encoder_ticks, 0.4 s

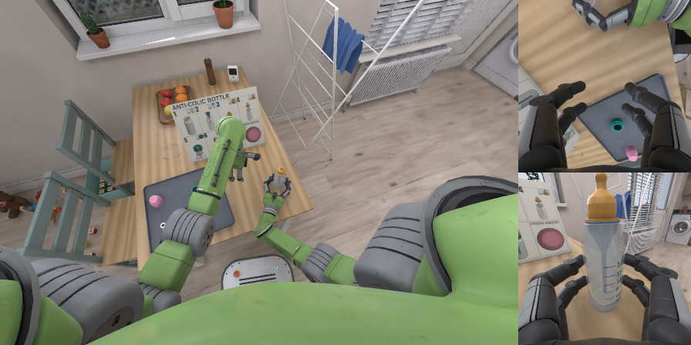R joints -38 -18 32 36 -82 -80 -114, 488 -163 813, 90 -43 -6, -43 -90 0, 50, tips 18 -33 146, 18 32 146, -18 32 146, -18 -33 146. L joints -23 -5 64 42 45 -127 51, 500 17 921, 0 -1 -100, -95 30 0, 55, tips 18 36 146, 18 -35 146, -18 -36 146, -18 35 147. Torso joints 783. Base. Camera 98 -10 1612, 49 -7 -87, -14 -99 0
1613,1840,2409,2458,1113,1133,747,50,18,-33,146,18,32,146,-18,32,146,-18,-33,146,1785,1991,2779,2531,2563,607,2625,55,18,36,146,18,-35,146,-18,-36,146,-18,35,147,783,0,0,2048

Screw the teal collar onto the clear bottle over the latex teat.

1612,1841,2408,2458,1113,1132,747,35,18,-23,144,18,18,143,-18,18,143,-18,-18,143,1929,1929,2750,2592,2532,651,2454,56,18,36,146,18,-36,146,-18,-36,146,-18,36,147,783,0,0,2048
